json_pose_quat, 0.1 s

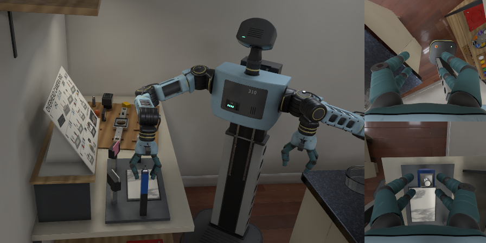R 599 -195 194, 25 13 -96, 59 -81 4, 42, tips 19 -29 131, 19 29 131, -19 29 131, -19 -29 131. L 361 301 300, 0 0 -100, 0 -100 0, 60, tips 19 38 131, 19 -38 131, -19 -37 131, -19 38 131. Base. Camera 1510 353 978, -81 -37 -46, -46 89 9
{"right": {"position": [0.599, -0.195, 0.194], "rotation": [0.025, -0.940, -0.308, -0.141], "gripper": 0.042, "thumb": [0.019, -0.029, 0.131], "index": [0.019, 0.029, 0.131], "middle": [-0.019, 0.029, 0.131], "ring": [-0.019, -0.029, 0.131]}, "left": {"position": [0.361, 0.301, 0.300], "rotation": [0.001, 1.000, 0.000, 0.000], "gripper": 0.060, "thumb": [0.019, 0.038, 0.131], "index": [0.019, -0.038, 0.131], "middle": [-0.019, -0.037, 0.131], "ring": [-0.019, 0.038, 0.131]}, "base": [0.000, 0.000, 0.000]}

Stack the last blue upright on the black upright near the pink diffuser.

{"right": {"position": [0.591, -0.201, 0.202], "thumb": [0.019, -0.028, 0.131]}, "left": {"thumb": [0.019, 0.039, 0.131], "index": [0.019, -0.037, 0.131], "middle": [-0.019, -0.038, 0.131]}}
